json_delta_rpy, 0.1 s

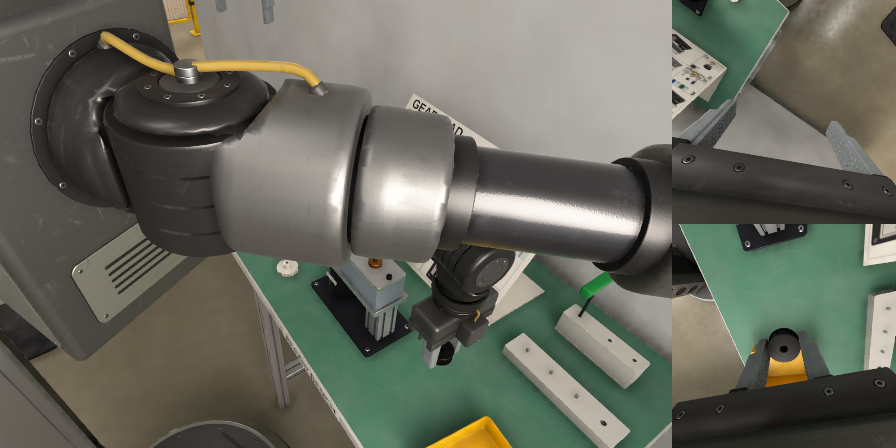R 293 -400 968, -1 0 -100, 91 -41 -1, 35. L 582 187 1257, 0 0 -100, 0 100 0, 110. Base. Camera -93 -473 1554, 61 41 -68, 55 -83 0

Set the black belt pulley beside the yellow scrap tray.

{"right": {"position": {"x": -0.8, "y": -1.3, "z": -20.6}, "grip": 0.00}}
